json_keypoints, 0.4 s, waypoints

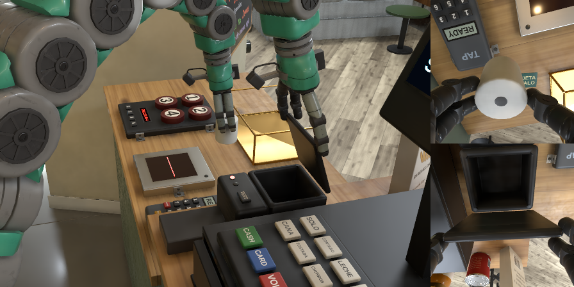R 701 -235 357, 21 -11 -97, 47 88 1, 111, tips 0 -66 147, 12 67 147, -12 58 149. L 809 58 224, 13 -9 -99, 70 72 2, 45, tips 0 31 145, 12 -31 146, -12 -30 146. Camera 42 -686 771, 61 62 -50, 72 -69 2
{"right": {"points": [676.0, -221.9, 473.4, 670.5, -292.6, 356.4, 732.1, -176.6, 357.2], "thumb": [0.0, -66.1, 146.6], "index": [11.5, 66.6, 147.2], "middle": [-11.5, 58.1, 148.9]}, "left": {"points": [793.7, 69.1, 341.9, 831.9, 81.1, 224.3, 787.0, 34.6, 222.7], "thumb": [0.0, 31.3, 145.1], "index": [11.5, -30.6, 146.5], "middle": [-11.5, -30.2, 146.3]}}

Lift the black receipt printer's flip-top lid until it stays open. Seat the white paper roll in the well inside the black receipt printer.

{"right": {"points": [716.3, -242.0, 482.1, 715.1, -306.6, 365.7, 769.1, -204.8, 365.7], "thumb": [0.0, -56.0, 148.4], "index": [11.5, 56.3, 149.3], "middle": [-11.5, 57.3, 149.0]}, "left": {"points": [754.6, 10.9, 399.4, 785.6, 10.3, 280.8, 743.0, -15.8, 280.3], "thumb": [0.0, 19.9, 142.4], "index": [11.5, -21.2, 144.6], "middle": [-11.5, -21.7, 144.6]}}
